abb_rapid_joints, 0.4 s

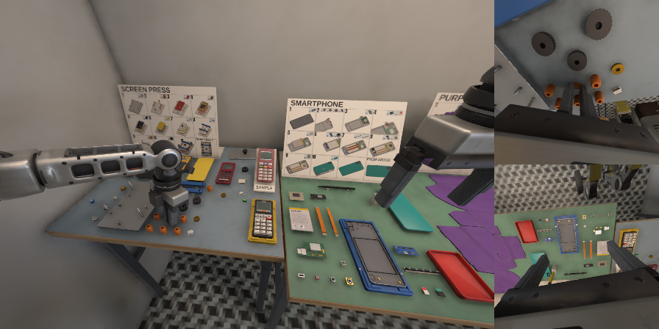R joints 104 73 -70 129 -64 113 -118, 289 -277 250, 0 0 -100, 0 100 0, 110. L joints 87 40 -102 95 90 -89 -164, 427 215 16, -19 15 -97, -62 -79 0, 12. Torso joints 404. Base. Camera 127 -3 441, 80 -3 -60, -3 -100 0
T_ROB_R: MoveAbsJ [103.8,72.9,-69.5,129.1,-64.1,112.6,-117.8], vmax, fine, tool0;
T_ROB_R: g_MoveTo 110.0;
T_ROB_L: MoveAbsJ [86.6,40.4,-102.0,94.5,90.1,-89.4,-163.9], vmax, fine, tool0;
T_ROB_L: g_MoveTo 12.3;
Set_torso [404.1];
Set_base [0.0,0.0,0.0];

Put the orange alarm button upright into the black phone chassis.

T_ROB_L: MoveAbsJ [88.7,40.0,-99.9,95.1,93.1,-92.4,-158.8], vmax, fine, tool0;
T_ROB_L: g_MoveTo 8.1;
